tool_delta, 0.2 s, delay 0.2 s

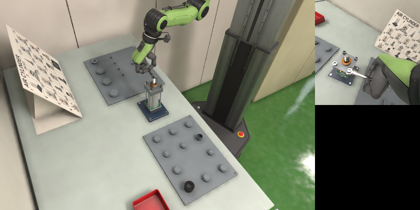R -17 732 795, 29 95 5, -87 29 -40, 0, tips 17 35 106, 19 55 107, 7 45 65, -10 42 57. Base. Camera 881, 2 77 64, 100 -3 0

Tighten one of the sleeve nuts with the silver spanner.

R500498501500502502500t501505497i500497499m500500500r500500500 B500500500
